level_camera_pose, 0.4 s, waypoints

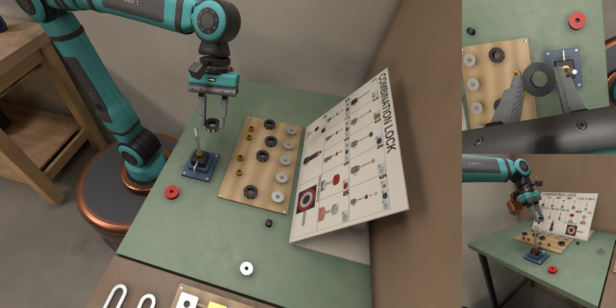R -46 461 480, -7 91 -41, -98 0 18, 37. Camera 655, 0 78 63, 100 0 0
R489615370493591459402500518037

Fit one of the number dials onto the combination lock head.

R477616372488591460404500528030
